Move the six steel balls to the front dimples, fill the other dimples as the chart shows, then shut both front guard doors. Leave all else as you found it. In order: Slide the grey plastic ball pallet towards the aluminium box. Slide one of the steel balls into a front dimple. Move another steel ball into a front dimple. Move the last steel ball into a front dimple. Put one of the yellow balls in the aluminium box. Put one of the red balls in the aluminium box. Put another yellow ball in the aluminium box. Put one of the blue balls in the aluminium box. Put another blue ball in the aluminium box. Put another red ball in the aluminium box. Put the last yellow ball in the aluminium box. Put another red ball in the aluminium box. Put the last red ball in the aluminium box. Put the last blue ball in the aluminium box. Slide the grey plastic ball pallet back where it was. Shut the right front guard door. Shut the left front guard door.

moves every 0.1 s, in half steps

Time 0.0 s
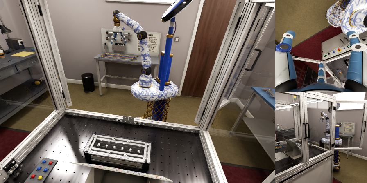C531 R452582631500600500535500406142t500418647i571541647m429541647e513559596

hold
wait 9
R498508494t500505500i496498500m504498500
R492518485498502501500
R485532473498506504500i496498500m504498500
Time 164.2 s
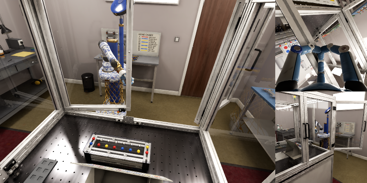C531 R490638498557542429561421502000t500492633i507503634m493503634e417589611

R500500418482528492500
R498500428483526493500
R494500436485522495500
R494500447486520496500
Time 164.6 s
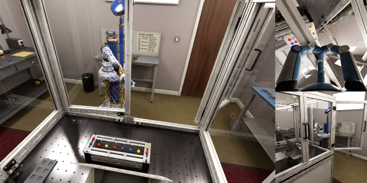C531 R490638483546531417558418501000t500492633i507503634m493503634e423600604

R493500456487516498500e514546477
R495500464490514498500e513540481
R496500471492512497500e515532487
R500498482e513522491
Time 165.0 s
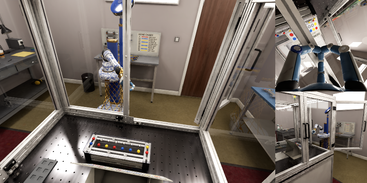C531 R488638475538525411556417501000t500492633i507503634m493503634e427607601

R498500489496504498500
hold
hold
hold
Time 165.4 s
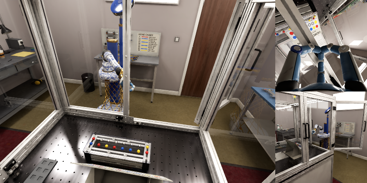C531 R488638474536523410556417501000t500492633i507503634m493503634e427609600

R501500510
R504500523
R512498548504502502500
R522498571505502503500
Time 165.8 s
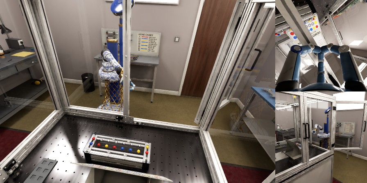C531 R489638479536524410556417500000t500492633i507503634m493503634e424605602

R533500596507504505500
R541500610510504505500e504426547
R549500620512506505500e516430552
R554502623514506507500e527436556
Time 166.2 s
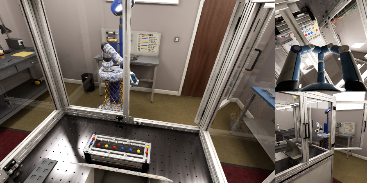C531 R497638501532530410558419494000t500492633i507503634m493503634e424590611

R558504622514506507500e535446555
R560504620514506507500e536456551
R560502620514506507500e539464548
R563502620514508507500e541472544
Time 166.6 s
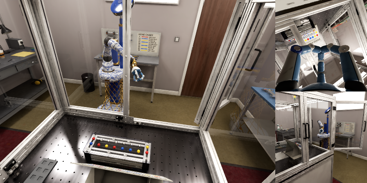C531 R509639526528539412562423485000t500492633i507503634m493503634e431581621

R564502619514508507500e541480538
R566504618515506508500e543488534
R566504618515506508500e546496529
R567502617512506508500
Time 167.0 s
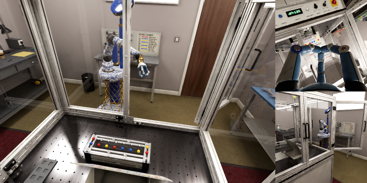C531 R523640551521548415564428475000t500492633i507503634m493503634e439578629

R569502618512506508500
R569504618514508507500
R567504614512508505500
R565504608511506506500
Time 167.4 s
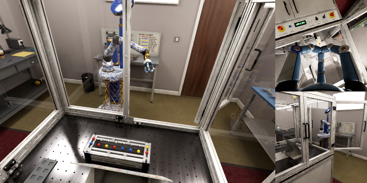C531 R537641576515556418566433466000t500492633i507503634m493503634e451580634

R556504594510504505500
R545502575508504503500
R531502550505504503500
R519500531504502502500
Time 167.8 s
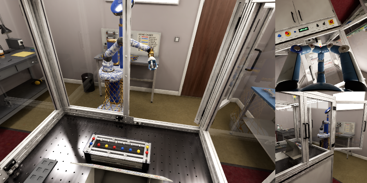C531 R546641592511561421567437461000t500492633i507503634m493503634e461584639

R508502515
R501500504
hold
hold
hold
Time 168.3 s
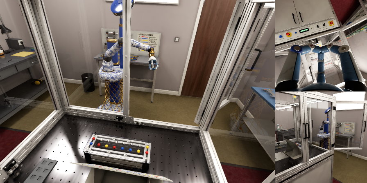C531 R548642594511562422567438460000t500492633i507503634m493503634e462585640

hold
B500501500
B500503500
B500506500
Ri495498497 B500508500
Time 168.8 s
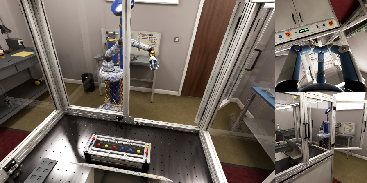C531 R549642594511562422567438460000t500492633i507503634m493503634e463585639

B500510500
B500512500
B500515500
B500517500
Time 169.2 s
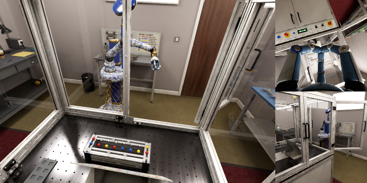C531 R555642593511562422567438460000t500492633i507503634m493503634e468585638

B500519500
B500521500
B500524500
B500526500
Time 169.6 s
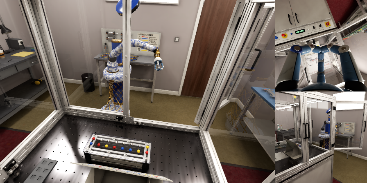C531 R564642591511562422567438460000t500492633i507503634m493503634e477585637

B500528500
B500529500
B500531500
B500533500
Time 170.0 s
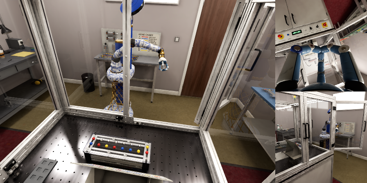C531 R576642589511562422567438460000t500492633i507503634m493503634e489585635

B500535500
B499537500
B499538500
B500539500
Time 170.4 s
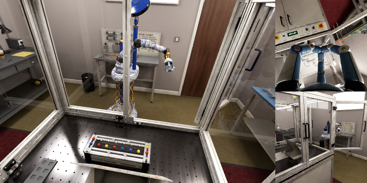C531 R592642587511562422567438460000t500492633i507503634m493503634e505585633

B500541500
B500543500
B500544500
B500544500
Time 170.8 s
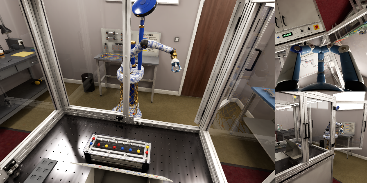C531 R610642584511562422567438460000t500492633i507503634m493503634e522585630

B500545500
B500547500
B500547500
B500548500
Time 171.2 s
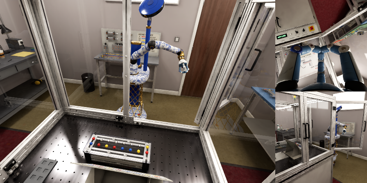C531 R629642581511562422567438460000t500492633i507503634m493503634e542585627

Rt500503499 B500548500
B500549500
B500549500
Rt500503498 B500549500
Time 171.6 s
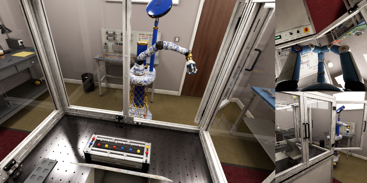C531 R650642577511562422567438460000t500492633i507503634m493503634e562585624

B500550500
B500549500
B500549500
Rt500502498 B499549500
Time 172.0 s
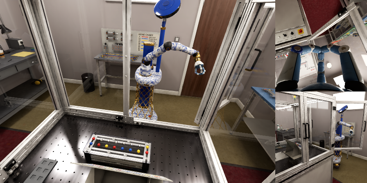C531 R671642574511562422567438460000t500492633i507503634m493503634e583585620

B499549500
B500549500
Ri495499497 B500548500
B500547500
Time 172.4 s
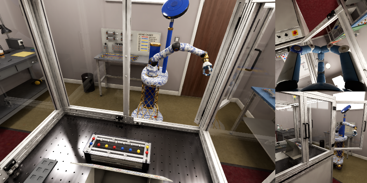C531 R691642571511562422567438460000t500492633i507503634m493503634e603585617

B500546501
B500545501
B500545500
B500543500
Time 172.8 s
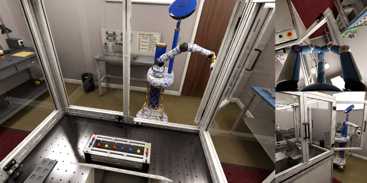C531 R710642568511562422567438460000t500492633i507503634m493504634e622585614

B500542500
B500541500
B500540500
B500538500
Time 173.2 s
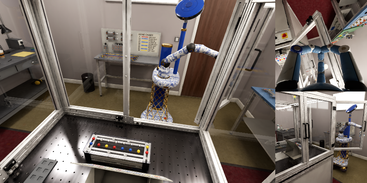C531 R727642565511562422567438460000t500492633i507503634m493504634e640585611

B500536500
B500535500
B500533500
B500531500
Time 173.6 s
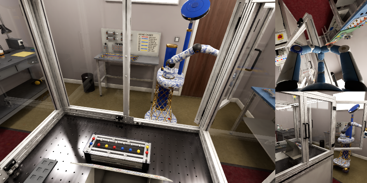C531 R741642563511562422567438460000t500492633i507503634m493504634e654585609

B500530500
B500528500
B500526500
B500523500
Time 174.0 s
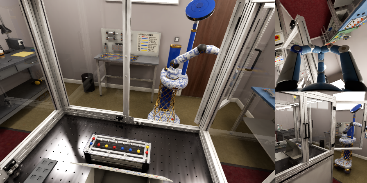C531 R753642561511562422567438460000t500492633i507503634m493504634e666585607

B500521500
B500519500
B500517500
B500515500
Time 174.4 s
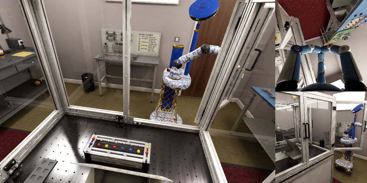C531 R761642560511562422567438460000t500492633i507503634m493504634e674585606

B500512500
B500510500
B500508500
B500506500
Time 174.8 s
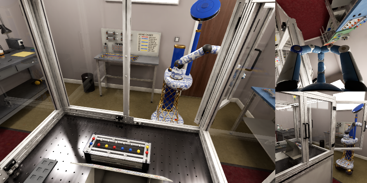C531 R765642559511562422567438460000t500492633i507503634m493504634e679585605

B500503500
hold
hold
R498498491496502501500
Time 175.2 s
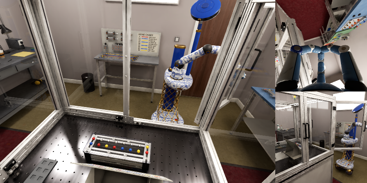C531 R765642559511561422567438460000t500492633i507503634m493504634e680585605

R494494481491506502500
R491490463486514505500
R488488444478520506500
R488488425470526508500
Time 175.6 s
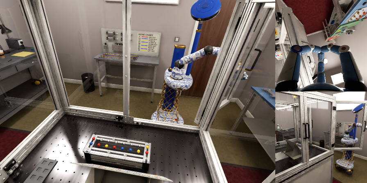C531 R763639550499551414565435461000t500492633i507503634m493504634e683588605

R486486411463530509500
R486490411463530509500
R489492417467526508500
R488492428476518505500
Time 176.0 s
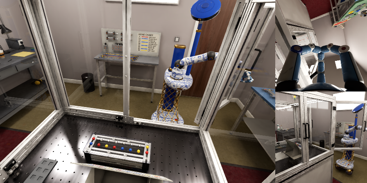C531 R759636531479530407561430464000t500492633i507503634m493504634e694601605

R487494434483512505500
R480494422
R472496410
R463496418
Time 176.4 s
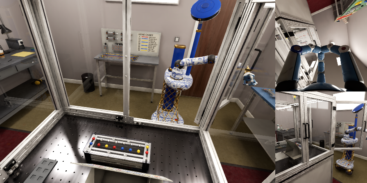C531 R754635514474524407561429465000t500492633i507503634m493504634e695609601

R460498439
R467498462
R474498480
R488500492
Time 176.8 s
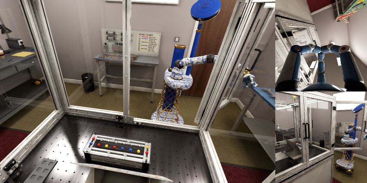C531 R748635507475524406561429465000t500492633i507503634m493504634e690606596

hold
hold
R495500504
R491500511501502502500
R483500520504504502500
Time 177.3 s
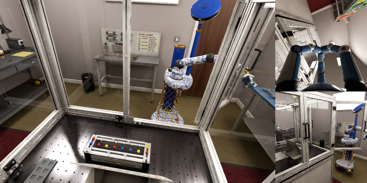C531 R747635508474524406561429465000t500492633i507503634m493504634e689604596

R478500530504506502500
R469498540505508503500
R461500550508510503500
R448500562511514504500
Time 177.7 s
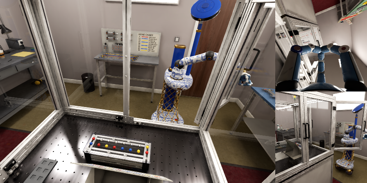C531 R741636516469527409561432459000t500492633i507503634m493504634e686597597

R439498570514516504500
R427500577518520503500
R416500584521524503500
R408500586521528503500
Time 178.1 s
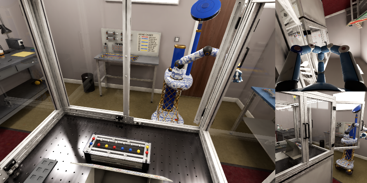C531 R726636532458536417556439445000t500492633i507503634m493504634e678586601

R401500587520530504500
R394500585518530503500
R388500582515530502500
R384502577514532504500
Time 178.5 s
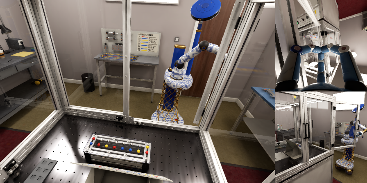C531 R703636551442544431545447428000t500492633i507503634m493504634e667575606

R383502573510534505500
R382500569510534505500
R378500564510536505500
R376500558510540505500
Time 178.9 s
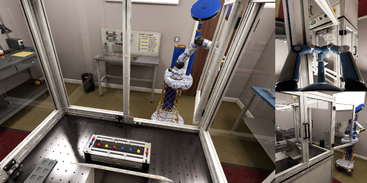C531 R678637566427545448530453417000t500492633i507503634m493504634e655567613

R374500554508540503500
R374500547507540502500
R370500542507540502500
R365500533507538502500
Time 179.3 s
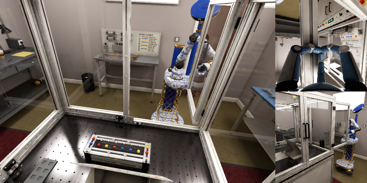C531 R650637577415545472507457410000t500492632i507503634m494504634e644561623

R362500528506534500500t500509494i487494489m513492489
R361500520503530500500t500515488i479489479m520486479
R360498513501524502500t500518485i475487473m523484474
R361498499498520501500i475487474
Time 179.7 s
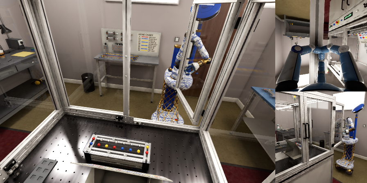C531 R621637582411545492487460409000t500493632i506502632m496503632e636558635

R359498490498518501500
R359498482498516501500
R359498475497514503500t500514489i480489481m518488481
R362496467495510504500t500510492i484492486m513491486
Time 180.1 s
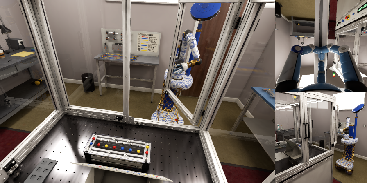C531 R592637579411545504476459412000t500494632i506502632m496503632e632557638

R365496458495508504500t500506495i490494491m508493491
R366498450495506504500t500501498i495497496m502496496
R368498446495504504500t500500499i498499498m500498498
R371496440495502504500t500500499
